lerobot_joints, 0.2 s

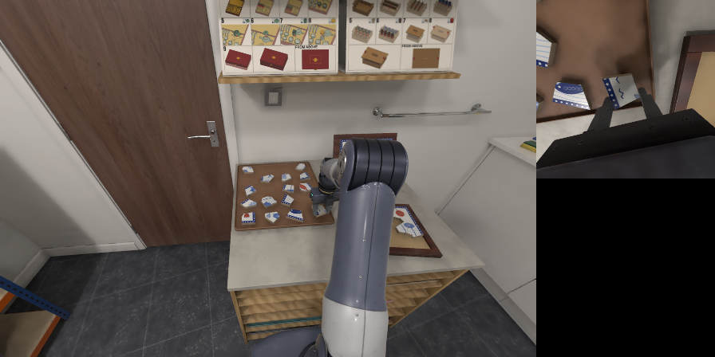R joints 15 45 76 0 59 -20, 554 -129 865, 0 0 -100, 10 -100 0, 47. Torso joints 455. Base. Camera 27 145 1492, 77 -7 -63, -10 -100 0
{"j1.pos": 14.6, "j2.pos": 45.3, "j3.pos": 75.7, "j4.pos": -0.2, "j5.pos": 59.2, "j6.pos": -20.0, "grip.pos": 43, "t1.pos": 455.0, "forward.pos": 0.0, "left.pos": 0.0, "turn_left.pos": 0.0}

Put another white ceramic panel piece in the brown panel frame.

{"j1.pos": 14.8, "j2.pos": 44.7, "j3.pos": 75.4, "j4.pos": -0.2, "j5.pos": 60.2, "j6.pos": -17.2, "grip.pos": 34, "t1.pos": 455.0, "forward.pos": 0.0, "left.pos": 0.2, "turn_left.pos": 0.0}
